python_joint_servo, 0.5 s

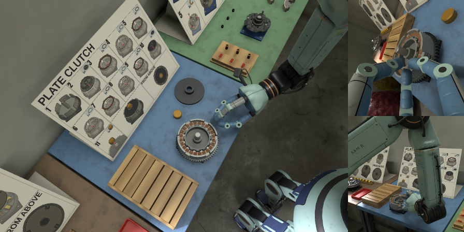R joints 23 48 123 80 77 0, 371 78 86, 22 93 -29, -5 -28 -96, 9, tips 0 -13 147, 10 6 146, -10 7 146. Torso joints 275. Base. Camera 219 334 747, 34 -22 -91, -64 -77 -6
arm.servo_j([0.407, 0.835, 2.152, 1.391, 1.337, 0.005])
arm.gripper.move(0.009)
arm.move_thumb(0.000, -0.013, 0.147)
arm.move_index(0.010, 0.006, 0.146)
arm.move_middle(-0.010, 0.007, 0.146)
torso.move(0.275)
base.move(0.000, 0.000, 0.000)

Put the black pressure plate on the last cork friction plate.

arm.servo_j([0.334, 0.641, 2.125, 1.330, 1.081, 0.254])
arm.gripper.move(0.051)
arm.move_thumb(0.000, -0.034, 0.147)
arm.move_index(0.029, 0.017, 0.146)
arm.move_middle(-0.029, 0.017, 0.146)
